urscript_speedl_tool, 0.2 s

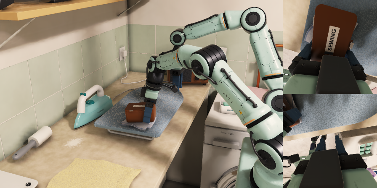R 155 472 1282, 0 100 0, 37 0 93, 36. L 22 554 1168, -17 98 3, 15 0 99, 94. Camera 654, 0 37 93, 100 1 0

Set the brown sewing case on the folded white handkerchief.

speedl(in_tool([0.000, 0.000, 0.000, 0.00, 0.00, 0.00]), a=5) # right
rq_move(158) # right
speedl(in_tool([0.002, 0.004, -0.030, 0.00, 0.00, 0.00]), a=5) # left
rq_move(0) # left
